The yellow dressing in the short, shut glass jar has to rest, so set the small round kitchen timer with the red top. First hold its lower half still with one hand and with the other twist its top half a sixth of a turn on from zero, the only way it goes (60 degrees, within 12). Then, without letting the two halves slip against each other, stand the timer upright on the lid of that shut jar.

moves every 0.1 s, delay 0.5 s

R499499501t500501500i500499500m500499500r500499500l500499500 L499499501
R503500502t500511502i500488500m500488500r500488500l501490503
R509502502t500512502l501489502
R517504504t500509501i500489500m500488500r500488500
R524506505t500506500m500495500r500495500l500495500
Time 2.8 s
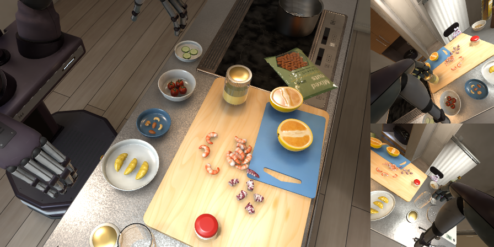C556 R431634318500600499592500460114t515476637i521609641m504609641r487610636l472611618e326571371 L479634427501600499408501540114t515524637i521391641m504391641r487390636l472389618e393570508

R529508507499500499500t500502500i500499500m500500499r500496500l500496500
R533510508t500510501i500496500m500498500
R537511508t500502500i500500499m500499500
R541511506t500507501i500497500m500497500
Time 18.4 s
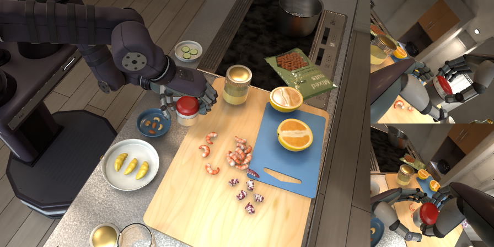C556 R500657373502600499598498520055t517509640i521579641m504579640r488574636l473576621e383591367 L500665377538499408408501462090t515511640i521405641m504406641r488405636l473402620e408594439

hold
Lr500489499l500503502
Lr500494500l500499501
Lr500495500l500498500
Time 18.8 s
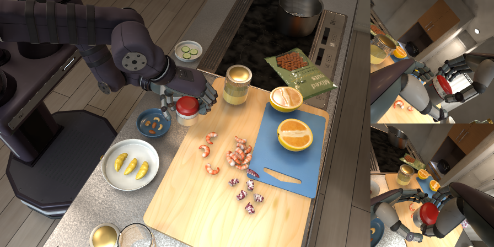C556 R500657373502600499598498520055t516509640i521578641m504579640r488574636l473576621e383591367 L501665376539499408408501461090t515511640i521405641m504406641r488405636l473402620e408594438

Lr500496500l500497500
Lr500497500l500496499
hold
Ll499496499
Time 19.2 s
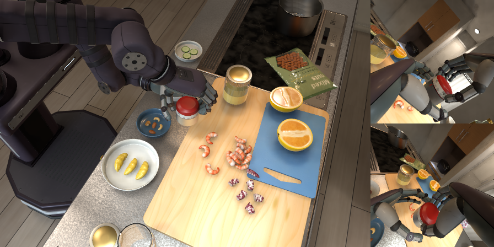C556 R500657373502600499598498520055t516509640i521578641m504579640r488574636l473576621e383591367 L501665376539499408408501461090t515511640i521405641m504406641r487392635l473405622e408594438

hold
Ll500498500
Rt499519498 Ll500497499
Ll500497499
Lt501491500i500508500m500509500l500496499
Lt501489501i501513500m500510500
Lt501489501i501512500m500510500l499496498
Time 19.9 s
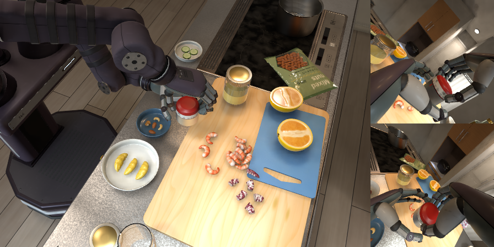C556 R500657373502600499598498520055t516509640i521578641m504579640r488574636l473576621e383591367 L501665376539499408408501461090t515511640i521405641m504406641r487386635l472398621e408594438

Lt501491501i500510500m500509500l499494497
Lt501493500i499510500m500509500
Rt502519498 Lt501494500i499509500m500509500
Lt501497500i500510500m500509500
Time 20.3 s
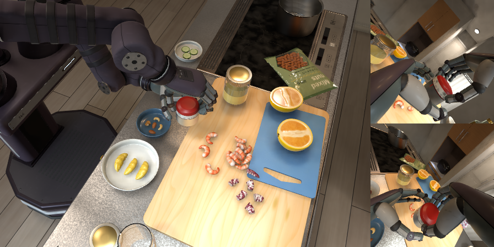C556 R500657373502600499598498520055t514509640i521578641m504579641r488574636l473576621e383591367 L501665376539499408408501461080t516506640i521410641m504411641r487386635l472393620e408594438

L499499500i500509499m500509499
Lt500496500m500509499
Lt500494500m500507499
Li500506499
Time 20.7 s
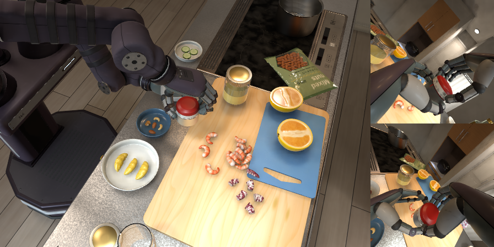C556 R500657373502600499598498520055t514508640i521578641m504579641r488574636l473576621e383591367 L501665376539499408408501461058t517496641i521423641m504422641r487386635l471388618e408594438

hold
hold
hold
hold
